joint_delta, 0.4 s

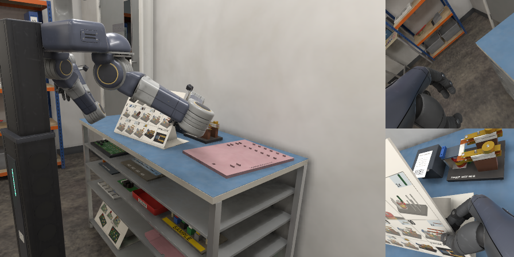R joints 54 64 -90 92 92 -47 63, 507 -55 124, -24 87 -43, 87 -1 -50, 0, tips 15 38 124, 24 51 125, 6 51 124, -10 43 56, -22 42 51. L joints 20 44 43 121 -39 -108 -12, 263 536 192, 0 0 -100, -18 -98 0, 35, tips 16 -22 124, 24 -72 125, 7 -72 126, -10 -40 66, -22 -39 59. Torso joints 618. Base. Camera -415 -967 428, 74 62 -25, 65 -76 4

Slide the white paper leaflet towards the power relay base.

R500500500499499500500506t501495501i500506501m501505500r500499500l500500500 L500500500500500500500501t501500500i500500500r500500499l500500500 B500500500
